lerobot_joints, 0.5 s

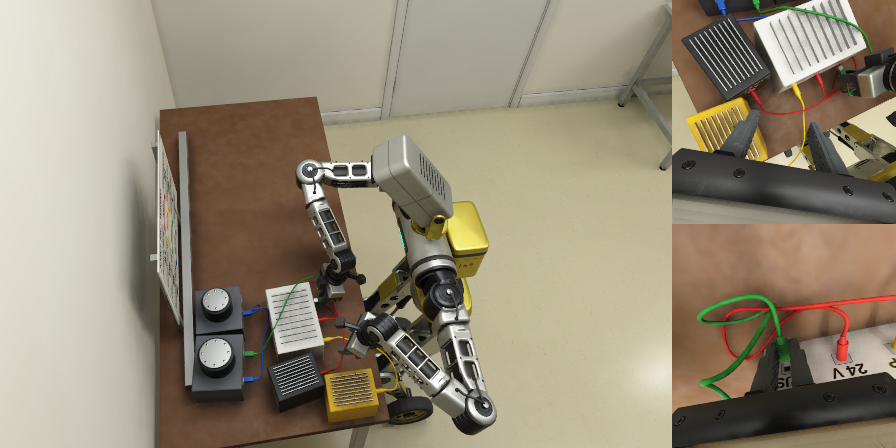R joints 91 10 -108 117 -112 77 106, 334 16 58, 26 2 -97, -9 100 0, 14. L joints 96 92 -76 144 -77 77 -160, 304 244 225, 31 -30 -90, -56 -82 9, 60. Torso joints 408. Base. Camera 508 894 1704, -13 -57 -81, -99 16 5
{"right_j1.pos": 91.4, "right_j2.pos": 10.5, "right_j3.pos": -108.0, "right_j4.pos": 117.4, "right_j5.pos": -112.1, "right_j6.pos": 77.3, "right_j7.pos": 106.4, "right_grip.pos": 13, "left_j1.pos": 96.2, "left_j2.pos": 92.4, "left_j3.pos": -76.0, "left_j4.pos": 143.8, "left_j5.pos": -77.3, "left_j6.pos": 76.6, "left_j7.pos": -159.9, "left_grip.pos": 54, "t1.pos": 408.4, "forward.pos": 0.0, "left.pos": 0.0, "turn_left.pos": 0.0}

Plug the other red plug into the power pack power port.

{"right_j1.pos": 91.5, "right_j2.pos": 11.0, "right_j3.pos": -107.7, "right_j4.pos": 115.8, "right_j5.pos": -111.5, "right_j6.pos": 76.8, "right_j7.pos": 104.3, "right_grip.pos": 0, "left_j1.pos": 96.2, "left_j2.pos": 92.4, "left_j3.pos": -76.0, "left_j4.pos": 143.8, "left_j5.pos": -77.3, "left_j6.pos": 76.6, "left_j7.pos": -159.8, "left_grip.pos": 54, "t1.pos": 408.4, "forward.pos": 0.0, "left.pos": 0.0, "turn_left.pos": 0.0}
